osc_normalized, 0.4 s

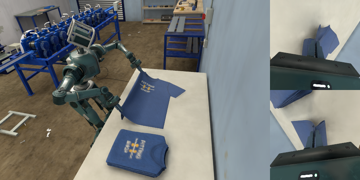R 460 -309 912, 57 0 -82, -82 1 -57, 5. L 464 318 908, 56 1 -83, 83 0 56, 4. Base. Camera 903 -1233 1817, -26 77 -58, 96 27 -7

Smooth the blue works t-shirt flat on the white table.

[-0.029, 0.001, -0.037, 0.000, -0.013, 0.001, 0.87, -0.035, 0.000, -0.037, 0.002, -0.011, 0.001, 1.00, 0.000, 0.000, 0.000]
